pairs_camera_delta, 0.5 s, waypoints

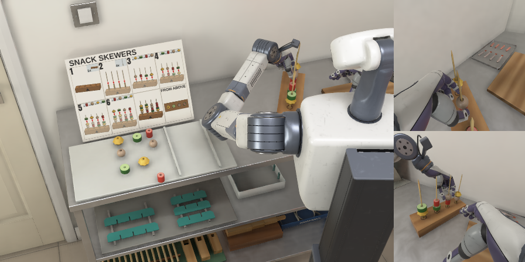R 512 -153 1747, -47 65 60, -30 -75 59, 96, tips 15 -12 123, 21 106 124, 4 106 125, -13 107 122, -28 104 102. L 369 -222 1871, 50 69 52, -21 68 -70, 22, tips 15 -21 125, 15 -73 126, 6 -44 74, -10 -42 64, -21 -39 59. Base. Camera 1261, -1 -72 -69

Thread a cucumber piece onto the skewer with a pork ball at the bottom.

R: position x=+0 y=+0 z=+0 | L: position x=-64 y=-16 z=-11 grip=+1 thumb thumb_x=+0 thumb_y=+0 thumb_z=+0 index index_x=+0 index_y=+0 index_z=+0 middle middle_x=+0 middle_y=+0 middle_z=+0 ring ring_x=+0 ring_y=+1 ring_z=+2 little little_x=+0 little_y=+0 little_z=+1 | base forward=+0 left=+0 turn_left=+0.0
